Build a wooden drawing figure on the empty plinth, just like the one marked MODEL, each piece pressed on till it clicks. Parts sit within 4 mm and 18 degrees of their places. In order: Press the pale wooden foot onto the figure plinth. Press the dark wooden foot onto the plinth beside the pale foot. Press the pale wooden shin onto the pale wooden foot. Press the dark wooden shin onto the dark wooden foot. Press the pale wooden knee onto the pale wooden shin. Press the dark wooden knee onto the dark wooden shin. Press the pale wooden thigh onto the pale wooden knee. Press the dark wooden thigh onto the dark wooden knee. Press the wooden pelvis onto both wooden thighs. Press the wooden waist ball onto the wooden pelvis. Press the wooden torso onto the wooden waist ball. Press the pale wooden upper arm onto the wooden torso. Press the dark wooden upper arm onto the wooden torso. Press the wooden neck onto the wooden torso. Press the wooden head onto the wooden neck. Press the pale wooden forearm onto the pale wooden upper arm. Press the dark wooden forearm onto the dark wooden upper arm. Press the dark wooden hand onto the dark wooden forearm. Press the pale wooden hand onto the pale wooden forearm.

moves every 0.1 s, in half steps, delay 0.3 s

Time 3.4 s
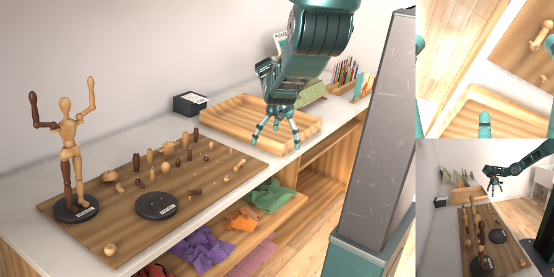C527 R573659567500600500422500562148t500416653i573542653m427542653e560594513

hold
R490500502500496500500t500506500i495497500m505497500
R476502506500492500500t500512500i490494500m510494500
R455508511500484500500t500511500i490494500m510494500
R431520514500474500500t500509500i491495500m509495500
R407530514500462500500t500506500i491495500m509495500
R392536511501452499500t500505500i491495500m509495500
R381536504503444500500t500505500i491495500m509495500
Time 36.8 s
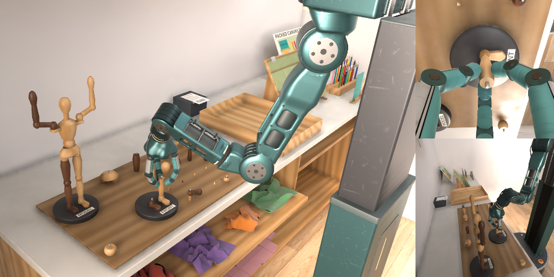C527 R480669507502600497535497406017t500485652i516509652m485509652e545636484

R500486500t500493500i505503500m496502500
R500466500i504502501m496502501
R501454506i501501501
R503456512501502498500t500498501
R508466535501504498500
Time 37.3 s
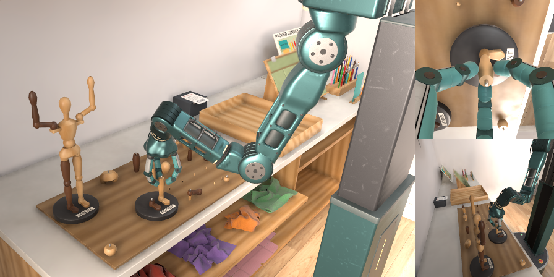C527 R480666507502600497535497406028t500479652i521512652m482511652e544636484

R515476562500506500500
R520486592500508500500
R523496613502508501500
R528502623502510501500
R530504627502512501500
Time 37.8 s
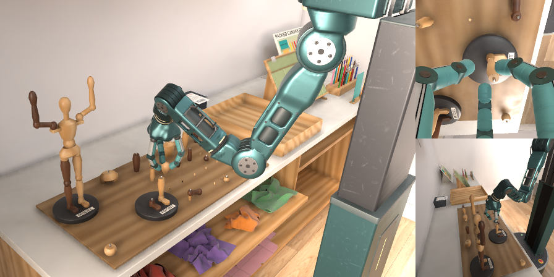C527 R482658516502600498532497405030t500477653i520512653m481511653e541635487

R530508627502514501500
R530510627503514500500
R527512628504514501500
R527512628504514501500
R530512627502514501500
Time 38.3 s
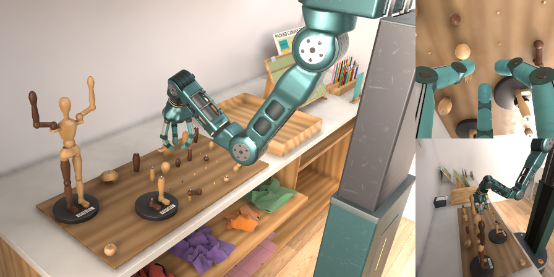C527 R490660553501600498520498402029t500477653i520512653m481511653e541632503

R530512627502514501500
R528514626504512501500
R526516625504512501500
R526518619503512500500
R523518607502510501500
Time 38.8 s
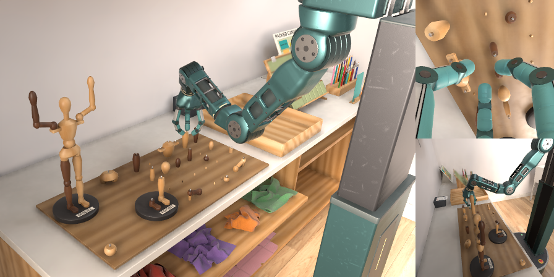C527 R497663583500600498509498400029t500477653i520512653m481511653e539625517

R517518582
R511518557504504501500
R504514531
R500506510
R499502502
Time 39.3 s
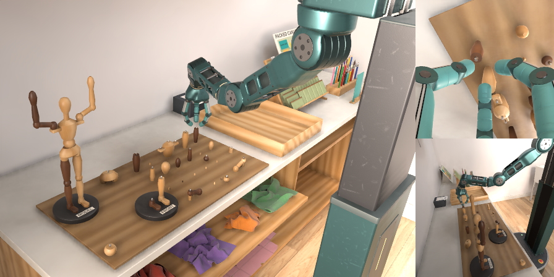C527 R503668610500600498501498400029t500477653i520512653m481511653e538610536

hold
hold
R498520499
R498540499
R498544499
